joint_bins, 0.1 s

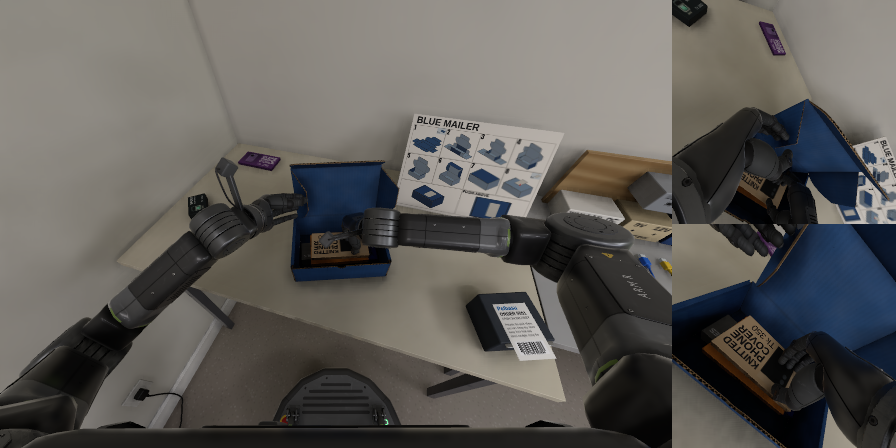R joints 71 32 -91 111 33 -71 73, 458 -43 874, 2 0 -100, 97 26 2, 33, tips 14 24 123, 21 72 125, 4 72 125, -12 73 122, -28 75 109. L joints 31 38 -38 126 24 -66 138, 490 80 1012, 45 -85 -27, -69 -52 50, 22, tips 16 -40 120, 20 -73 125, 4 -82 125, -12 -103 122, -28 -80 109. Torso joints 322. Base. Head 0 49. Camera 79 1 1410, 64 0 -76, 0 -100 0

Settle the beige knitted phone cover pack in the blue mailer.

132 131 132 133 134 124 126 106 128 123 129 128 132 129 128 132 129 128 132 129 128 132 128 124 130 129 137 125 123 131 70 128 134 130 128 124 129 128 125 128 128 127 128 128 126 128 128 128 128 128 128 128
